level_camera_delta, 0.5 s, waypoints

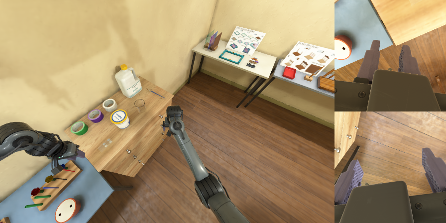R 34 689 313, 0 100 0, 100 0 -9, 94. L -475 628 130, 0 100 0, 97 0 25, 32. Base. Camera 1732, 0 83 55, 100 0 0

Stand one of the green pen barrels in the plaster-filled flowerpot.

R500500500500500500500 L396501438499476500501 B500500500
